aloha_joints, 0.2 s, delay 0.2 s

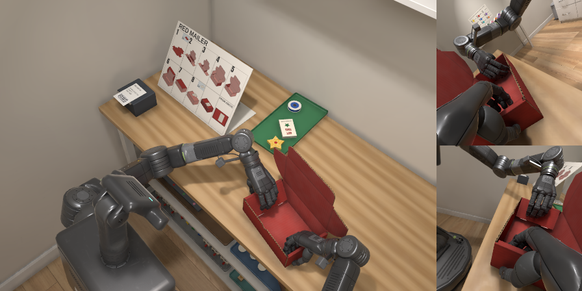R joints 65 42 -42 76 108 -97 -45, 490 -214 823, -38 16 -91, 15 98 10, 21, tips 15 28 125, 21 64 125, 4 65 125, -13 65 122, -28 67 110. L joints 75 15 -51 71 94 -84 -55, 547 -8 842, -3 -15 -99, 17 97 -15, 38, tips 15 -22 124, 21 -75 126, 4 -76 125, -13 -76 122, -28 -74 109. Torso joints 179. Base. Camera -24 -469 2045, 41 48 -78, 75 -66 -1
[1.314, 0.270, -0.883, 1.232, 1.632, -1.461, -0.956, 0.40, 0.015, -0.022, 0.124, 0.021, -0.075, 0.126, 0.004, -0.076, 0.125, -0.013, -0.076, 0.122, -0.028, -0.074, 0.109, 1.143, 0.725, -0.736, 1.318, 1.882, -1.698, -0.789, 0.22, 0.015, 0.028, 0.125, 0.021, 0.064, 0.125, 0.004, 0.065, 0.125, -0.013, 0.065, 0.122, -0.028, 0.067, 0.110, 0.179, 0.000, 0.000, 0.000]

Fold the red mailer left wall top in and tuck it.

[1.326, 0.271, -0.905, 1.243, 1.606, -1.469, -0.935, 0.14, 0.016, -0.040, 0.120, 0.021, -0.066, 0.124, 0.005, -0.071, 0.124, -0.013, -0.072, 0.121, -0.028, -0.073, 0.109, 1.134, 0.719, -0.744, 1.305, 1.878, -1.694, -0.784, 0.07, 0.012, 0.045, 0.120, 0.021, 0.064, 0.125, 0.004, 0.065, 0.125, -0.014, 0.066, 0.123, -0.027, 0.068, 0.110, 0.179, 0.000, 0.000, 0.000]
